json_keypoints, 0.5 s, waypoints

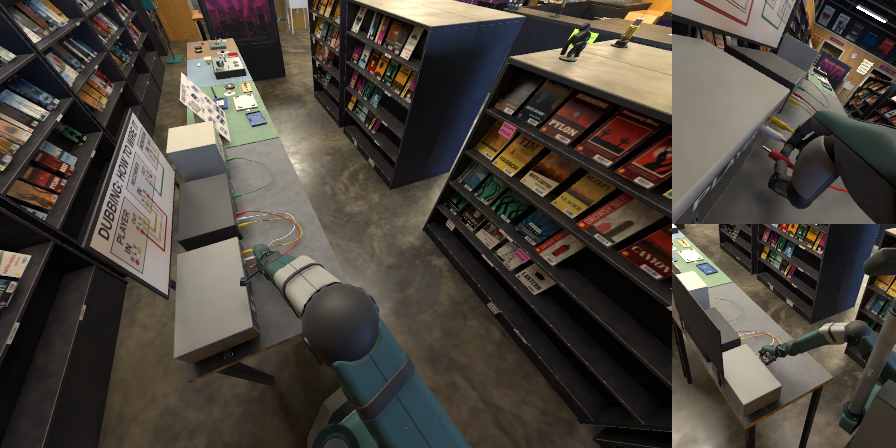R -40 710 28, -24 18 -95, 19 97 14, 1, tips 18 34 106, 19 56 108, 7 45 63. Base. Head 57 51. Camera -19 237 750, 34 52 -78, 84 -54 0
{"arm": {"points": [-11.7, 688.1, 142.8, -42.4, 699.7, 26.9, -38.4, 720.2, 29.8], "thumb": [18.3, 34.3, 106.2], "index": [18.9, 55.9, 107.8], "middle": [6.6, 44.8, 63.0]}, "base": [0.0, 0.0, 0.000], "head": [0.998, 0.899]}

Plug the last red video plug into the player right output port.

{"arm": {"points": [-20.2, 689.4, 141.6, -51.0, 701.2, 25.7, -47.3, 720.7, 28.5], "thumb": [19.2, 39.4, 104.2], "index": [18.9, 51.3, 105.5], "middle": [6.6, 44.8, 62.9]}}
